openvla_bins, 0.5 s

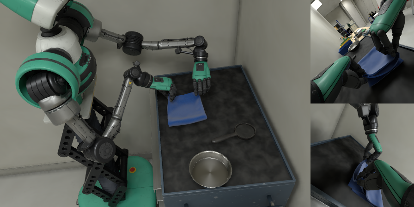R 67 -36 1230, 35 66 66, 93 -33 -16, 0, tips 15 38 126, 23 52 126, 4 51 126, -13 47 122, -28 49 109. L 192 -50 1222, 9 85 52, 15 -53 84, 0, tips 15 -35 125, 20 -52 126, 3 -48 126, -12 -47 122, -27 -49 109. Camera 889, -13 -71 -69

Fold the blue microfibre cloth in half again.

123 101 57 130 143 113 0 128 128 128 128 128 128 128 128 128 128 128 128 128 128 128 125 102 57 128 128 128 0 128 128 128 128 128 128 128 128 128 128 128 128 128 128 128
